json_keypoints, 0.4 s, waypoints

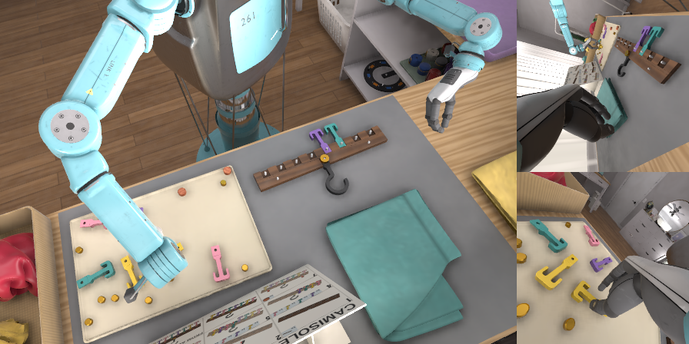R 281 -565 48, 0 0 -100, -95 30 0, 11, tips 15 28 124, 15 65 126, 7 43 74. L 634 97 147, 44 -25 -86, 34 94 -10, 10, tips 15 -34 124, 21 -59 125, 4 -59 125. Base. Camera 651 -587 880, -34 35 -87, 77 63 -5
{"right": {"points": [280.3, -564.5, 168.5, 295.6, -569.4, 48.5, 265.8, -560.0, 48.4], "thumb": [15.3, 27.9, 124.5], "index": [15.2, 65.2, 125.7], "middle": [6.7, 43.2, 74.0]}, "left": {"points": [581.9, 127.2, 250.3, 639.4, 110.7, 145.1, 629.3, 82.7, 148.3], "thumb": [14.9, -34.2, 124.5], "index": [21.1, -59.1, 125.1], "middle": [4.0, -59.3, 125.3]}, "base": [0.0, 0.0, 0.000]}

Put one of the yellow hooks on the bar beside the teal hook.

{"right": {"points": [280.0, -563.8, 145.8, 295.3, -568.7, 25.9, 265.3, -559.2, 25.8], "thumb": [15.2, 28.1, 124.5], "index": [15.1, 65.0, 125.7], "middle": [6.7, 43.2, 74.2]}, "left": {"points": [582.0, 127.2, 250.2, 639.5, 111.0, 145.1, 629.2, 82.5, 148.2], "thumb": [14.7, -34.1, 124.2], "index": [21.2, -59.3, 125.2], "middle": [4.0, -59.1, 125.0]}}
